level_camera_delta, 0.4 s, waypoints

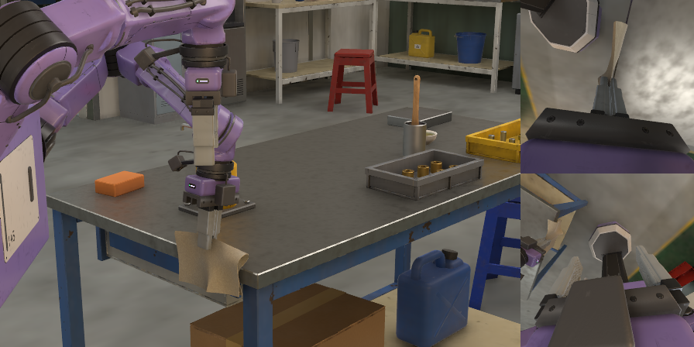R -82 307 1239, 0 100 0, 0 0 -100, 94. L -102 548 1498, -11 99 -9, 71 14 69, 2. Camera 1398, 0 27 96, 100 1 0

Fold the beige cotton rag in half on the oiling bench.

R501500499 L550510550488500512498
